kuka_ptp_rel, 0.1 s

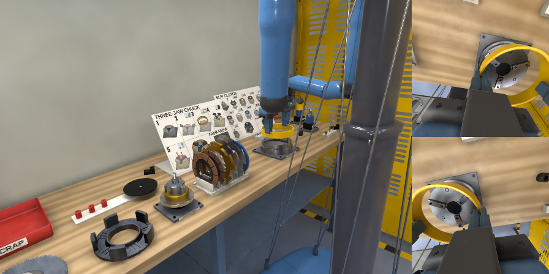R joints -6 -5 104 0 -98 -5, 404 -180 131, 1 0 -100, 20 -98 0, 6. L joints -40 4 94 0 -98 52, 370 -29 131, -1 0 -100, 22 -98 0, 5. Torso joints 844. Base. Camera -531 811 533, 83 -45 -33, -50 -87 -7

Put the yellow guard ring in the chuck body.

R: PTP_REL {A1 0.01, A2 -0.18, A3 0.04, A4 0.00, A5 0.15, A6 -0.01}
R: GRIP(0.0)
L: PTP_REL {A1 -0.07, A2 -0.10, A3 0.07, A4 0.04, A5 0.03, A6 0.37}
L: GRIP(0.4)
